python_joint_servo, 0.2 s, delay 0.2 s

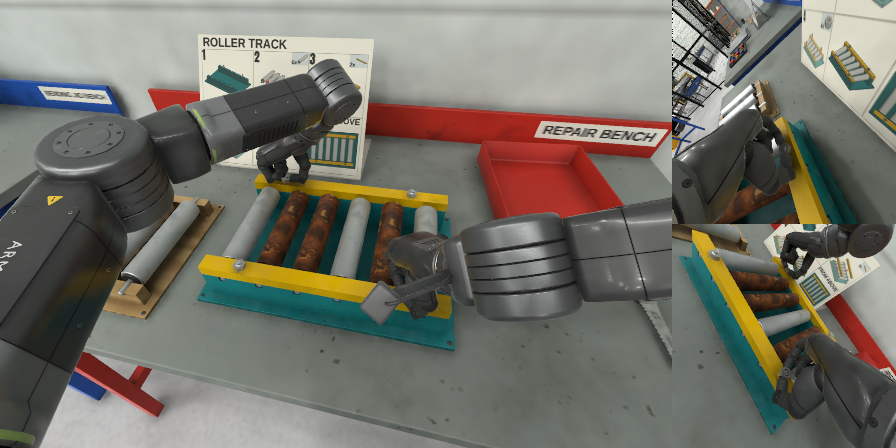R joints 128 28 -114 129 -117 57 -96, 415 -16 69, 1 0 -100, 87 49 1, 6, tips 18 32 106, 18 62 108, 7 45 63, -10 43 56, -22 42 51. L joints 104 18 -96 59 66 -112 124, 635 229 68, 0 1 -100, -1 -100 -1, 6, tips 18 -32 106, 18 -62 108, 6 -45 63, -10 -42 56, -22 -42 51. Torso joints 181. Base. Camera 163 18 457, 69 16 -71, 20 -98 -3
right.servo_j([2.227, 0.489, -1.992, 2.260, -2.047, 0.992, -1.678])
right.gripper.move(0.006)
right.move_thumb(0.018, 0.032, 0.106)
right.move_index(0.018, 0.062, 0.108)
right.move_middle(0.007, 0.045, 0.063)
right.move_ring(-0.010, 0.043, 0.056)
right.move_little(-0.022, 0.042, 0.051)
left.servo_j([1.822, 0.315, -1.673, 1.031, 1.151, -1.951, 2.170])
left.gripper.move(0.006)
left.move_thumb(0.018, -0.032, 0.106)
left.move_index(0.018, -0.062, 0.108)
left.move_middle(0.006, -0.045, 0.063)
left.move_ring(-0.010, -0.042, 0.056)
left.move_little(-0.022, -0.042, 0.051)
torso.move(0.181)
base.move(0.000, 0.000, 0.000)

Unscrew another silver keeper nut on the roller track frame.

right.gripper.move(0.014)
right.move_thumb(0.018, 0.027, 0.106)
right.move_index(0.017, 0.067, 0.107)
right.move_middle(0.007, 0.045, 0.066)
right.move_ring(-0.010, 0.042, 0.058)
right.move_little(-0.022, 0.042, 0.052)
left.servo_j([1.821, 0.313, -1.673, 1.031, 1.152, -1.951, 2.169])
left.gripper.move(0.016)
left.move_thumb(0.017, -0.026, 0.107)
left.move_index(0.017, -0.069, 0.108)
left.move_middle(0.006, -0.044, 0.066)
left.move_ring(-0.010, -0.042, 0.058)
left.move_little(-0.022, -0.041, 0.053)
